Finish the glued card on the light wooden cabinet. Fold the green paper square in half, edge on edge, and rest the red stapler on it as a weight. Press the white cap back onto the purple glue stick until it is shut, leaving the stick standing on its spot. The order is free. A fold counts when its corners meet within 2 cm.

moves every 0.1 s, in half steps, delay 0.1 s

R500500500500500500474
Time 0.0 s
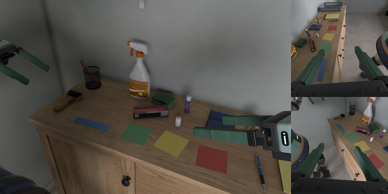C533 R530566327439549563578519560080e539565230 L422575391585546476474498403080e325591373

R502510517499506498500
R503528546498514496500
R503542570496520496500
R506550584496524496500
R507554590495528494500
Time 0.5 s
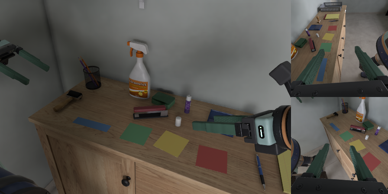C533 R530574341450553569585518549054e541565235 L422575391585546476474498403080e325591373

R506556593495530494500
R506554593495530494500
R507556590495528494500
R507556590495528494500
R507556590495530494500
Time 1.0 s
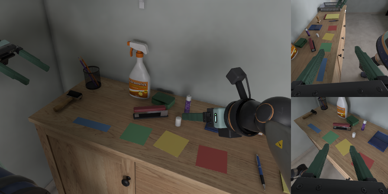C533 R532589365472559576596515525054e548570250 L422575391585546476474498403080e325591373

R507556590496530493500
R507554590496530493500e514524587
R509554589495530494500e509520594
R509554589495530494500e501524597
R508556588495530494500
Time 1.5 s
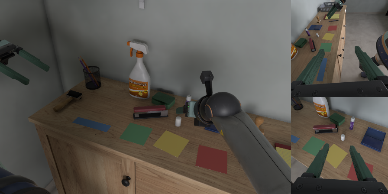C533 R533604390495563577600509498054e552577275 L422575391585546476474498403080e325591373

R508556588495530494500
R508556588495528494500
R507556586495528494500
R507558581494530492500
R508560579496528493500
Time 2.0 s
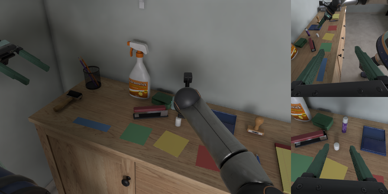C533 R535619413518567572596503473054e544585302 L422575391585546476474498403080e325591373

R506558557497520495500
R503552530498512496500
R503534510499506498500
R501516502
hold
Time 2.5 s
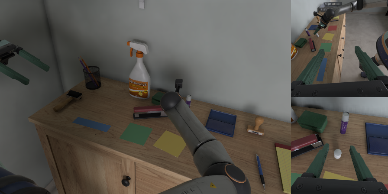C533 R535629422527567569593500463054e538590311 L422575391585546476474498403080e325591373

hold
R500500500
R501504502
R499508503
R497510504
R496510502
R498512501
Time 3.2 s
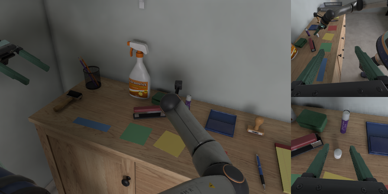C533 R535631422527567569593500463054e537591312 L422575391585546476474498404080e325591373

R498512501
R498510501
R500510500
R502512499
R502512499
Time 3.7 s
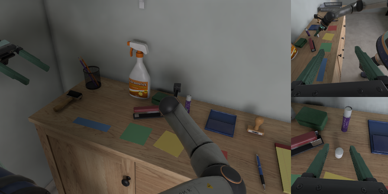C533 R535634423527567569593500463054e536592312 L422575391585546476474498404080e325591373

R500510500
R498510501
R500510500
R500510500
R500510500
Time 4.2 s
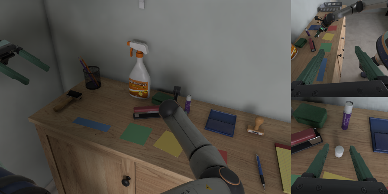C533 R535637423527567569593500463054e536593312 L422575391585546476474498403080e325591373

R500510500
hold
hold
hold
R500500500500500500460
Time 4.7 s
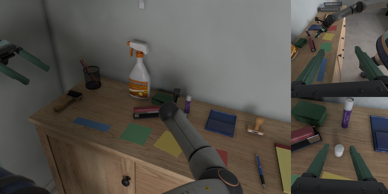C533 R535638423527567569593500463054e536594312 L422575391585546476474498403080e325591373

R500500500500500500460
R500500500500500500460
R500500500500500500460
hold
hold
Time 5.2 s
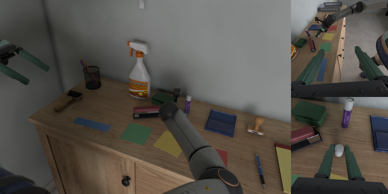C533 R535638423527567569593500463022e536594312 L422575391585546476474498403080e325591373

R500494500
R501472502
R503444505e509470505
R504420509
R511410517
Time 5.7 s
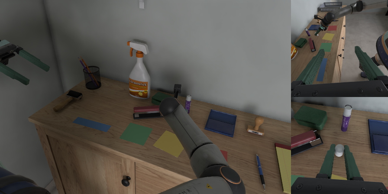C533 R535630423527567569593500463022e537589313 L422575391585546476474498403080e325591374

R523418533
R532440547
R532468547
R527490536
R516500519
